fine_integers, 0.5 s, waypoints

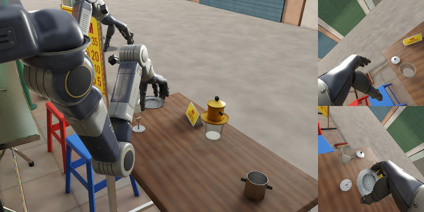R 479 -12 947, 2 0 -100, 95 32 2, 91, tips 15 -5 124, 21 100 125, 4 101 125, -13 95 122, -28 95 107. L 538 252 1073, 0 0 -100, -99 17 0, 96, tips 15 12 123, 21 -106 124, 4 -106 125, -13 -107 122, -28 -104 102. Base. Camera -131 -725 1437, 59 65 -48, 74 -67 0
47887,-1208,94724,18257,25422,160,9075,1453,-544,12393,2125,10003,12486,387,10057,12514,-1268,9456,12177,-2785,9495,10707,53789,25175,107342,20202,-24030,-58,9600,1504,1198,12309,2111,-10565,12424,400,-10619,12530,-1255,-10691,12154,-2815,-10436,10223,0,0,0

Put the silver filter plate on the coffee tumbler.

51349,10587,96098,18144,25498,281,7618,1423,347,12519,2085,9357,12595,470,9909,12524,-1238,9352,12210,-2783,9494,10714,53778,25201,107338,20196,-24027,-53,9600,1501,1197,12309,2112,-10565,12424,400,-10619,12530,-1257,-10691,12154,-2816,-10436,10223,4,-3,-1
